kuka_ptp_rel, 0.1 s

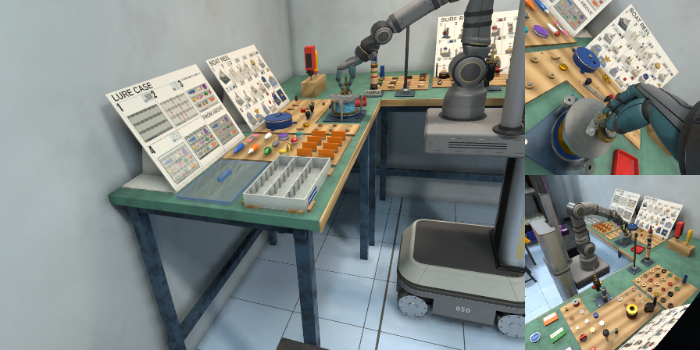R joints -7 -10 2 129 -19 19 24, 458 55 915, 11 0 -99, 99 0 11, 3, tips 13 29 105, 20 47 105, 5 43 104. Torso joints 428. Base. Camera 167 1428 1223, 40 -82 -42, -91 -39 -11

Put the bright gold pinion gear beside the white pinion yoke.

PTP_REL {A1 0.07, A2 0.09, A3 0.06, A4 0.09, A5 -0.10, A6 -0.17, A7 0.10}
GRIP(0.0)
SET_thumb({thumb_x -1.5, thumb_y -4.5, thumb_z 1.0})
SET_index({index_x 1.0, index_y 4.1, index_z 1.1})
